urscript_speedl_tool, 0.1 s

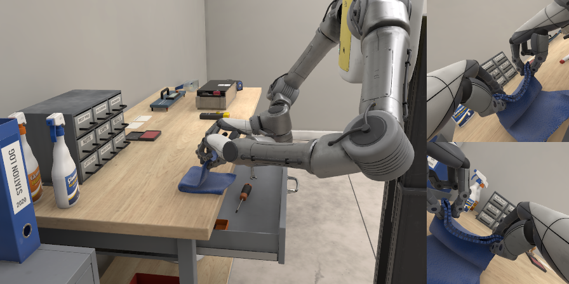R -16 436 1235, -62 78 4, -78 -62 6, 3, tips 17 39 134, 26 58 135, 7 59 135, -11 44 68. L -29 437 1120, -43 78 46, 54 63 -56, 4, tips 17 -40 135, 26 -60 135, 7 -60 135, -11 -44 71. Camera 688, -1 32 95, 100 3 0

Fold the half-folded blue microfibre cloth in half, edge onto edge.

speedl(in_tool([-0.011, 0.063, 0.000, 0.25, 0.00, -0.02]), a=5) # right
rq_move(255) # right
set_thumb([0.000, 0.000, 0.000]) # right
set_index([0.000, 0.000, 0.000]) # right
set_middle([0.000, 0.000, 0.000]) # right
set_ring([0.000, 0.000, 0.000]) # right
speedl(in_tool([-0.030, -0.050, 0.000, -0.23, -0.07, -0.04]), a=5) # left
rq_move(251) # left
set_thumb([0.000, 0.000, 0.000]) # left
set_index([0.000, 0.000, 0.000]) # left
set_middle([0.000, 0.000, 0.000]) # left
set_ring([0.000, 0.000, 0.000]) # left
